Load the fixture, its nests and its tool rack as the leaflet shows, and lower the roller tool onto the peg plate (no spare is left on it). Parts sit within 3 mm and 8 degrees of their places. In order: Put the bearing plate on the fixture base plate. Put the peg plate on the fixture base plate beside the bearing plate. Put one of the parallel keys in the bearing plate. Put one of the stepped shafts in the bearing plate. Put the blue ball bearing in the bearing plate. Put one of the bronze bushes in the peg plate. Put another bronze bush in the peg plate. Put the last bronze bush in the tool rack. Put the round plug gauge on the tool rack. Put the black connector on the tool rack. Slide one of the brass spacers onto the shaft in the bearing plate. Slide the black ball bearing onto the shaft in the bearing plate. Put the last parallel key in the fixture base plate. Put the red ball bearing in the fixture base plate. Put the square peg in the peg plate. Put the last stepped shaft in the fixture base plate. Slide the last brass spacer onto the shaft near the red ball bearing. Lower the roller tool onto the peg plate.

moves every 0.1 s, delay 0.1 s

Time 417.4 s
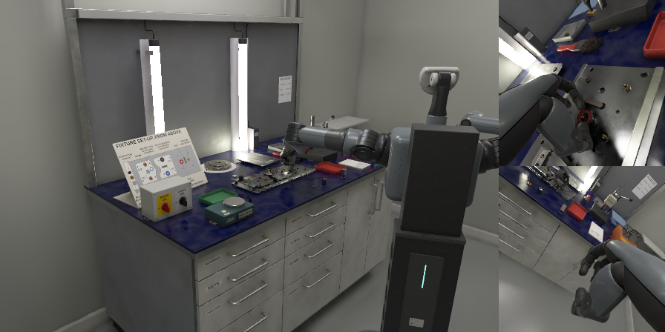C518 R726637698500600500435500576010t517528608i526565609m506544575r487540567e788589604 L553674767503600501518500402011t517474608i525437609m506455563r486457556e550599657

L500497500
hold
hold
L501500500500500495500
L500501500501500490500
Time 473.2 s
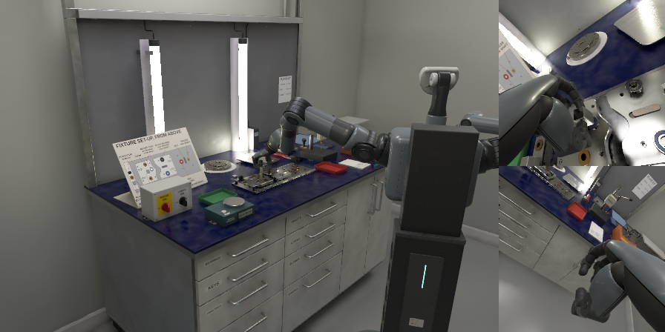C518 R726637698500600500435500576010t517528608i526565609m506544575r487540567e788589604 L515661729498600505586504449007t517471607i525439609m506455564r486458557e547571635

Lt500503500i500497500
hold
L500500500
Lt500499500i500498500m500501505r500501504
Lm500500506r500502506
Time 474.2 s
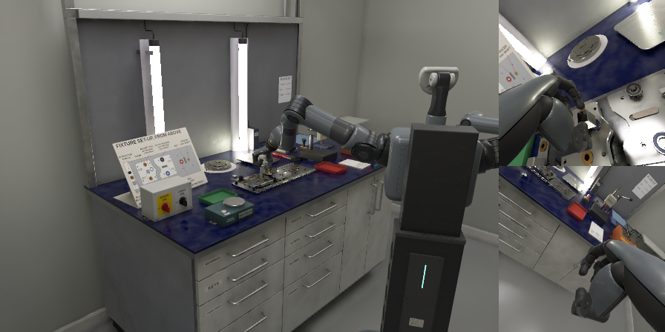C518 R726637698500600500435500576010t517528608i526565609m506544575r487540567e788589604 L516656729499600505585504448011t517473607i526435609m506456573r487460565e548569634

L534475502499513500500
L544479502499516500500t501500501m500500501
L548481503499517500500
L549482503499517499500
L549481503499518499500
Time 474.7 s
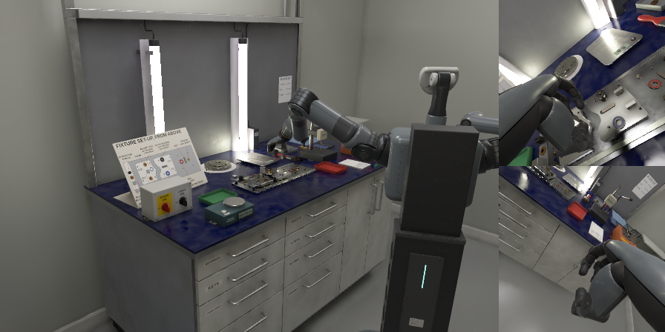C518 R726637698500600500435500576010t517528608i526565609m506544575r487540567e788589604 L537644731499600504569503428010t517473608i526435609m506457575r487460566e551561628

L549481503499518500500
L549482503499518500500
L549482503499517500500
L548483503499517499500
L548484503498517499500
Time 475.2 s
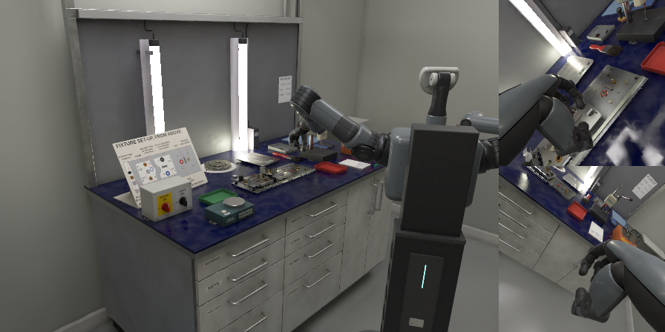C518 R726637698500600500435500576010t517528608i526565609m506544575r487540567e788589604 L564634732500600502542502409010t518473608i526435609m506457575r487460566e553558625

L544487503499516500500
L539491502499514500500
L531495502500512500500
L523498501500509500500
L512499500
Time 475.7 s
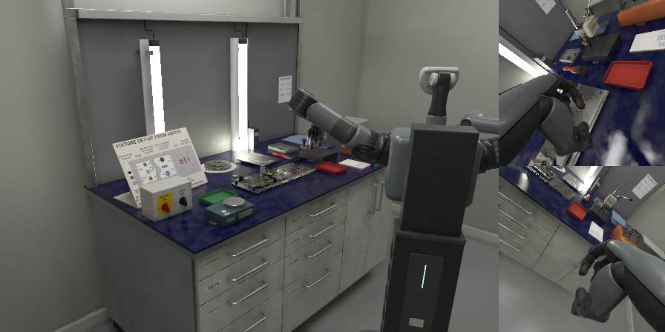C518 R726637698500600500435500576010t517528608i526565609m506544575r487540567e788589604 L584630734500600501517501401010t518473608i526435609m506457575r487460566e551561628

L504500500
hold
hold
hold
hold
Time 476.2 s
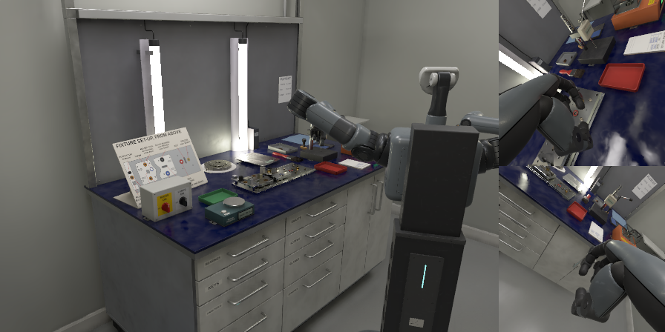C518 R726637698500600500435500576010t517528608i526565609m506544575r487540567e788589604 L587630734500600500515500401010t518473608i526435609m506457575r487460566e550563629

hold
hold
hold
hold
hold
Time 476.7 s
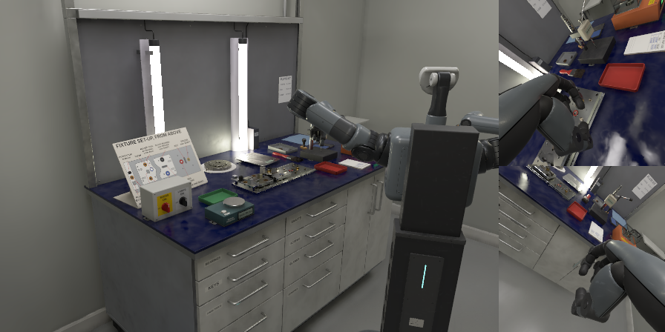C518 R726637698500600500435500576010t517528608i526565609m506544575r487540567e788589604 L586630734500600500515500401010t518473608i526435609m506457575r487460566e550562629

done
